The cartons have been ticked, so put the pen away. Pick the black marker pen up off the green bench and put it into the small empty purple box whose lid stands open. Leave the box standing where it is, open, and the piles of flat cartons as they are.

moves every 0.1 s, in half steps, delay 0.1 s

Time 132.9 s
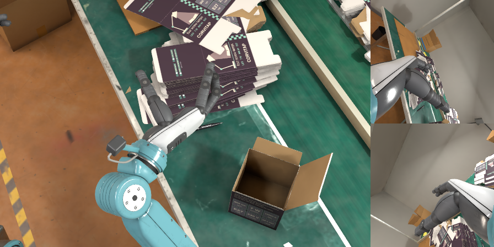C560 R498683378488487598599503513096t515488623i521606624m504606625e510748298 L396728435598483488484473405096t515512623i521394624m504394625e316794396

hold
Rm500498500
Ri498500500m500481499
Ri496500500m500456485
Ri495500500m501444462
Ri496500500m502457456
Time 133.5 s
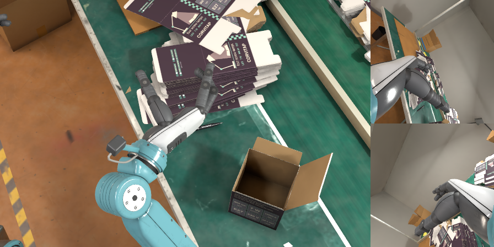C560 R498683378488487598599503513077t515488623i517605624m505554601e510748298 L396728435598483488484473405096t515512623i521394624m504394625e316794396

Rm502480467
hold
Rm501498493
Ri500497501m500500495
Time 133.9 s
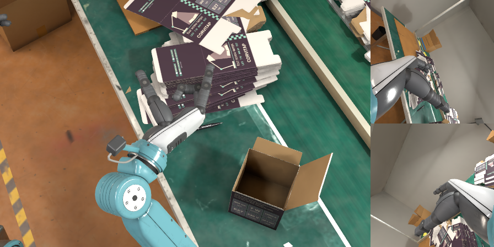C560 R498683378488487598599503513071t515488623i516605624m506543578e510748298 L396728435598483488484473405096t515512623i521394624m504394625e316794396

R502510506498504501500t500506501i500489501
R505524518497508502500t500511501i500484501
R506542532493514504500t500512501i500486500
R509558544492520505500t500513500i500488500
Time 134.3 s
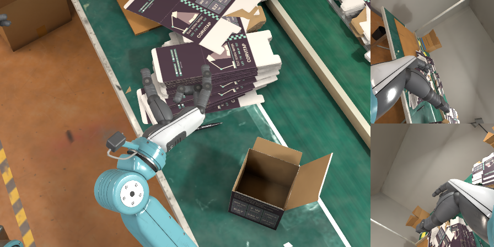C560 R500690383496490599600505505052t515499624i516589625m506544574e510747298 L396728435598483488484473405096t515512623i521394624m504394625e316794396

R510574553487526506500t500513500i500487500e502510551
R510590563485532507500t500513500i500487500
R505588559485530507500t500513500i500488500
R502570544490522507500t500511500i500489500e493510552
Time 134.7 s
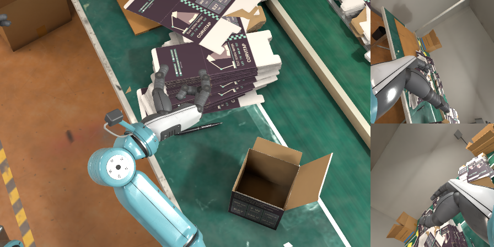C560 R502708395517500599598509483029t515514624i516574625m506544574e509751312 L396728436598483488484473405096t515512623i521394624m504394625e316794396

R500556533492518505500t500510500i500496500e499478524
R501552531492518505500t500509500i500496500e505452511
R502556532491518504500t500500499i500497500e504438509
R501562531489518505500t501509498i501486497m500500498e499442520
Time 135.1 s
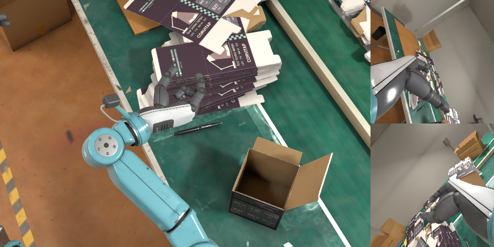C560 R503720401530506595595511470019t515522624i516568625m506544574e510743316 L396728435598483488484473405096t515512623i521394624m504394625e316794396

R500564529490520507500t500502500i499499500m500500501e496454534
R499566532490520507500m500500501e490470547
R497566533489518505500t500501500i500501500m500500501e486482552
R492564529489516505500t501512497i502488496m500500497e484464549
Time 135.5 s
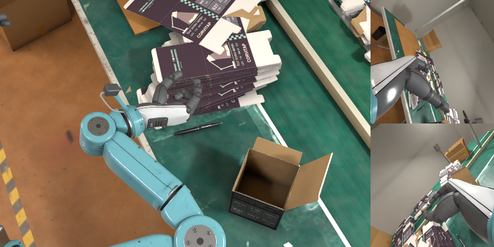C560 R503734408542514589589512456013t516526624i516565625m506544574e508736325 L396728435598483488484473405096t515512623i521394624m504394625e316794396

R493564526490518507500t500502500i500498500m500500499e476434551
R495560525490520507500t500507499i500495499m500500498e470430553 Le500498500
R494578528487524506500t499494502i498509503m500500502e459442572
R490604535484530508500e442464595
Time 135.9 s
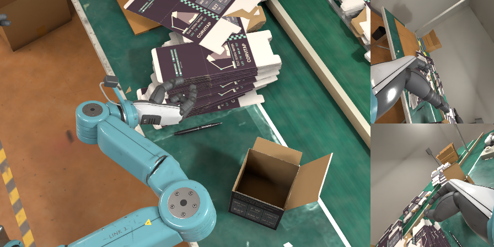C560 R502750413556522580580512441008t516530624i516563625m506543573e501723337 L396728435598483488484473405096t515512623i521394624m504394625e316794396

R486620538482534509500e431496607
R483628537483534511500i500503500e426520603
R483628533483534511500e423542595
R480626527485534510500
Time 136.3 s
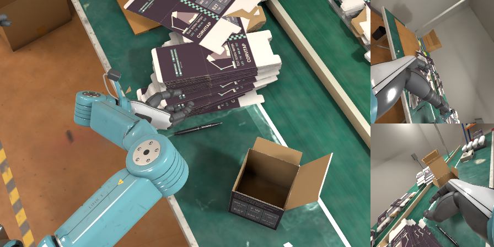C560 R500774419570533563564509424014t515526624i515567625m506544575e485726359 L396728435598483488484473405096t515512623i521394624m504394625e316794396

R481624522485534510500
R488616518485530510500
R494600513488526508500
R499584513490520507500
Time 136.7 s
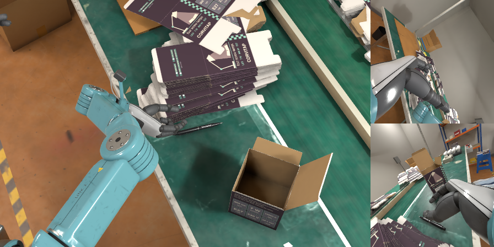C560 R497801423581544539542503409015t515526624i515568625m506544575e470745370 L396728435598483488484473405096t515512623i521394624m504394625e316794396

R504564509492516505500
R506544506495510503500
R507524503498506501500
hold
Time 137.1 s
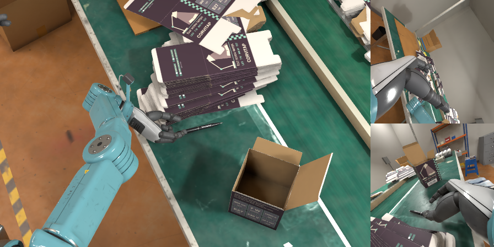C560 R498809424583547531535500406015t515526624i515568625m506544575e461755373 L396728435598483488484473405096t515512623i521394624m504394625e316794396

hold
hold
hold
R500512500
R500526500
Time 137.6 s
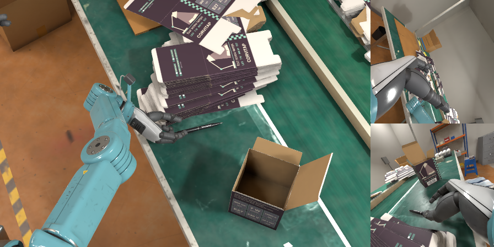C560 R498810424582547532536501407015t515526624i515568625m506544575e461756373 L396728435598483488484473405096t515512623i521394624m504394625e316794396

R500532500497502499500
R500530500
R499526498500500500500
R500518500
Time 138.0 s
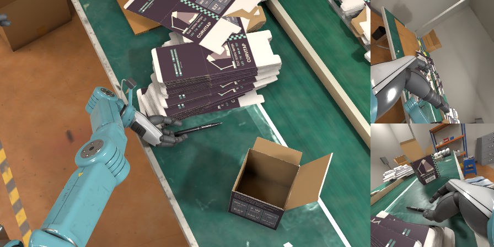C560 R498816424583547530535499406015t515526624i515568625m506544575e456762373 L396728435598483488484473405096t515512623i521394624m504394625e316794396

R500510500
hold
R500500500
hold
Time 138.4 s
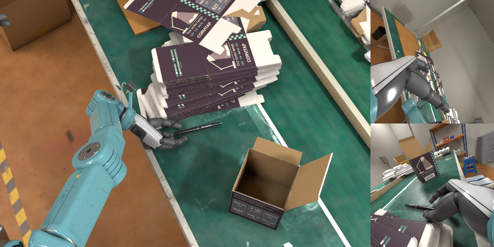C560 R498818424583547531535500406015t515526624i515568625m506544575e455763373 L396728435598483488484473405096t515512623i521394624m504394625e316794396

R500500500
R500504500
R500510500
R500512500
R500500500
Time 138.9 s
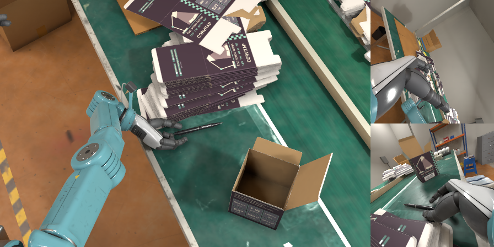C560 R498819424583546531535500406014t516526624i516568625m506544575e454764373 L396728435598483488484473405096t515512623i521394624m504394625e316794396

hold
Rt498500500
hold
hold
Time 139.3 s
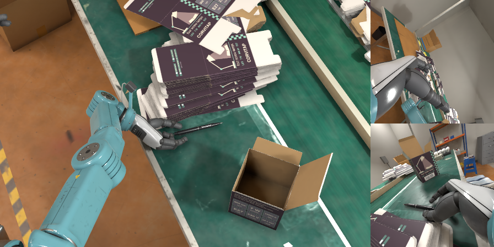C560 R498818424583547531535500406015t516526624i515568625m506544575e455763373 L396728435598483488484473405096t515512623i521394624m504394625e316794396

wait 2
Rt499505500i500496500
hold
Rt500505500i500496500
Rt499505500i500495500
Rt499505500
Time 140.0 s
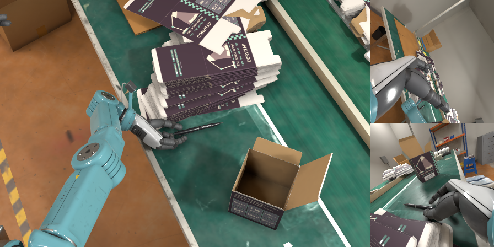C560 R498818424583547531535500406008t516531625i516563625m506544574e455763373 L396728435598483488484473405096t515512623i521394624m504394625e316794396

Rt499505500i500495500
Rt499506500i500495500
Rt499506499i501495500
Rt499504499i501495500
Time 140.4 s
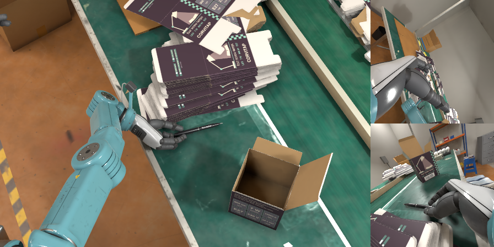C560 R498818424583547531535500406000t516536625i516558626m506544574e455763373 L396728435598483488484473405096t515512623i521394624m504394625e316794396

R503502501t499504499i501496499
Rt500508497i501492497m500500497
Rt500507497i501494497
Rt500509497i501493497m500500497
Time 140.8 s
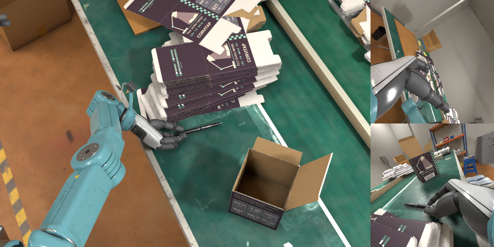C560 R498818424583547531535500406000t516536625i516557626m506544573e455764373 L396728435598483488484473405096t515512623i521394624m504394625e316794396

Rt499506498i500496498m500500497
R503502501t499505499i500496499m500500497
Rm500500497
Rt500506499i501495499m500500497
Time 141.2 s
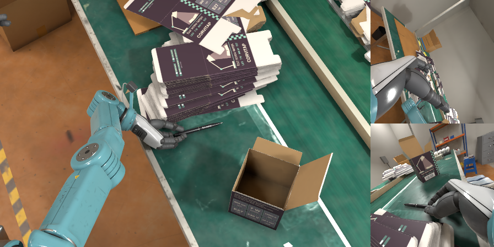C560 R498818424583547531535500406000t516537624i516557625m506544569e454764373 L396728435598483488484473405096t515512623i521394624m504394625e316794396

Rt500507498i501493498m500500497
Rt500508497m500500497
Rt499509497i501491497m500500497
Rt500510496i502490496m500500497
Rt500511496i502489496
Rm500501498
